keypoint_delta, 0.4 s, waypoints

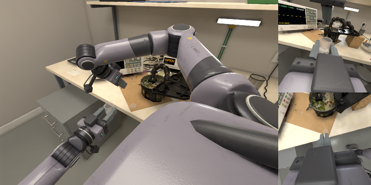R -73 305 458, 40 78 47, 75 1 -66, 4. L -122 367 361, 45 0 90, 90 2 -44, 35. Camera 493, 0 61 79, 100 0 0

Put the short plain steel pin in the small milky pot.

R501482483454536456462536452 L500500500491499504509499495
